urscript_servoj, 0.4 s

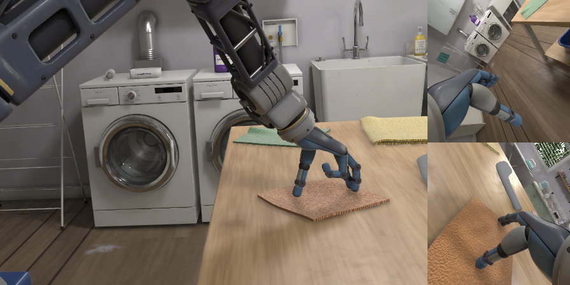R joints 53 49 18 89 101 -31 -85, 650 -584 19, 0 0 -100, 29 -96 0, 81, tips 13 -11 103, 20 89 104, 5 90 105, -9 34 56. L joints 2 9 31 117 134 -29 -117, 641 -41 215, 0 0 -100, -100 0 0, 81, tips 13 10 103, 18 -89 104, 3 -89 105, -11 -90 102. Torso joints 524. Camera -290 -481 318, 97 9 -22, 7 -100 -6
servoj([0.9178, 0.8605, 0.3126, 1.5613, 1.7668, -0.5371, -1.4785]) # right
rq_move(0) # right
set_thumb([0.013, -0.011, 0.103]) # right
set_index([0.020, 0.089, 0.104]) # right
set_middle([0.005, 0.090, 0.105]) # right
set_ring([-0.009, 0.034, 0.056]) # right
servoj([0.0299, 0.1610, 0.5333, 2.0346, 2.3355, -0.5087, -2.0419]) # left
rq_move(0) # left
set_thumb([0.013, 0.010, 0.103]) # left
set_index([0.018, -0.089, 0.104]) # left
set_middle([0.003, -0.089, 0.105]) # left
set_ring([-0.011, -0.090, 0.102]) # left
set_torso([0.524])

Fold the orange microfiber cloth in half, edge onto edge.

servoj([0.9079, 0.8746, 0.2975, 1.5622, 1.7413, -0.5247, -1.4463]) # right
set_thumb([0.013, -0.010, 0.103]) # right
set_index([0.019, 0.089, 0.104]) # right
set_middle([0.006, 0.090, 0.105]) # right
servoj([0.0298, 0.1618, 0.5333, 2.0337, 2.3356, -0.5092, -2.0421]) # left
